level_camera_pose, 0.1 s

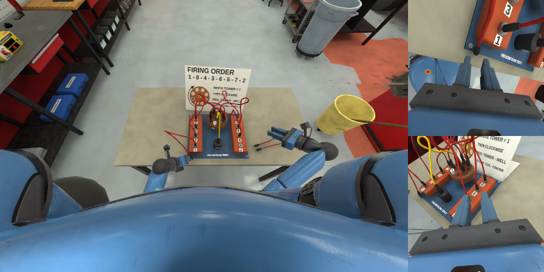R 349 611 338, -61 45 66, 73 0 68, 23. L -101 763 235, 36 84 41, 89 -44 13, 23. Base. Head 0 63. Camera 832, 0 89 45, 100 0 0
R587653335439545566573500568023 L475691309536584541589456513023 B500500500 E500500

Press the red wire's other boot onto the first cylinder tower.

L476694313535584541589456514023
